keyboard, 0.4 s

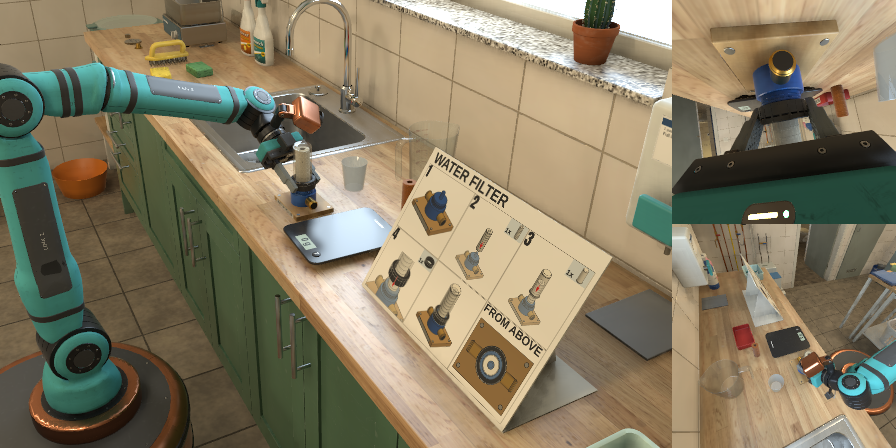R -72 708 1417, 55 57 -61, 74 0 67, 58. Base. Camera 771, 0 50 87, 100 0 0

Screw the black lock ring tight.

> a1 e13 x10
